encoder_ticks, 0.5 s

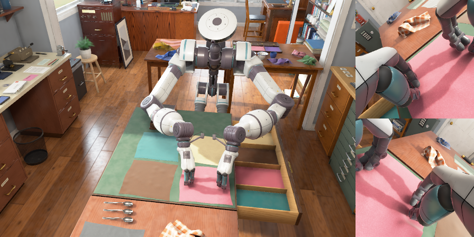R joints 97 23 -53 74 40 -70 28, 978 -78 821, 4 1 -100, 98 19 4, 6, tips 22 46 153, 30 73 154, 6 73 155. L joints 108 28 -74 74 51 -62 39, 976 88 819, 4 -1 -100, -99 17 -4, 2, tips 21 -50 151, 30 -72 154, 6 -73 154. Torso joints 326. Base. Camera 1984 13 1849, -83 -12 -55, -14 99 0
3148,2304,1443,2886,2499,1253,2371,6,22,46,153,30,73,154,6,73,155,3274,2370,1205,2894,2623,1344,2495,2,21,-50,151,30,-72,154,6,-73,154,326,0,0,2048

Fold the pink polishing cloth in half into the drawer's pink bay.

3147,2304,1442,2886,2498,1253,2371,0,23,67,146,29,59,149,7,66,151,3274,2370,1205,2894,2623,1344,2495,0,22,-45,153,30,-73,155,6,-71,154,326,0,0,2048
